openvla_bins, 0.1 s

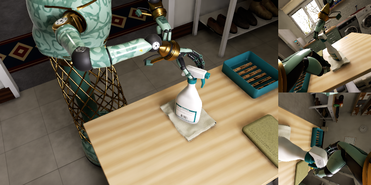R 197 -74 857, 59 77 23, 60 -61 52, 53, tips 13 6 104, 17 72 105, 4 71 105. L 103 -203 1052, -1 89 46, -56 -38 73, 0, tips 12 -34 104, 20 -41 105, 6 -41 105. Camera 1626, -6 -68 -73

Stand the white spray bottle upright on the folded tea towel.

128 127 126 128 128 128 173 128 127 128 129 129 128 127 130 128 128 128 128 128 128 128 2 128 128 128 128 128 128 128 128 128
